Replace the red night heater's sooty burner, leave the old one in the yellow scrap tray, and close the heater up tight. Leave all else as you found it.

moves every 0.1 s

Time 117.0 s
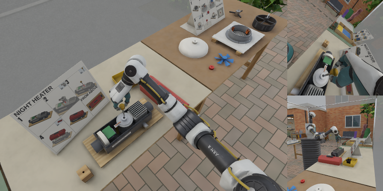C554 R473676364500600500419500441011t515529624i516564625m506545563r490542556l478542551e542655328

hold
hold
hold
hold
R501500498
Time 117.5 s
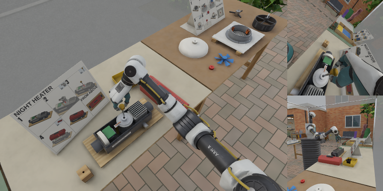C554 R473676364500600500419500441011t515529624i516564625m506545563r490542556l478542551e542655328

R501502497
R501504496
R501504497
R501504498
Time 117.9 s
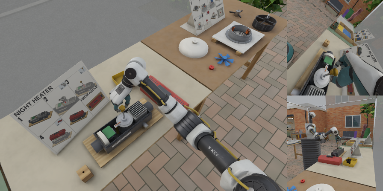C554 R473678364501600500419500441011t515529624i516564625m506545563r490542556l478542551e543656328

R500503498
R500503498
R501503498
hold
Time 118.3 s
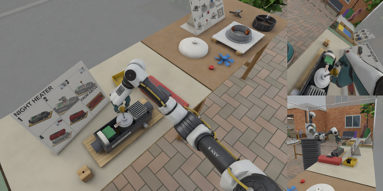C554 R473681363501600499419500441011t515529624i516564625m506545563r490542556l478542551e544657327

R501499498
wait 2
R500508499
R500519499
R500529498
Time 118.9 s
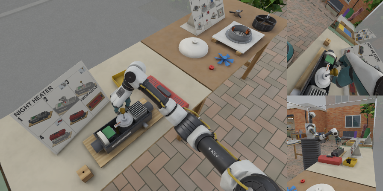C554 R473685363501600499419500441011t515529624i516564625m506545563r490542556l478542551e544658326

R501530498
R501525497
R502517498
R501510498
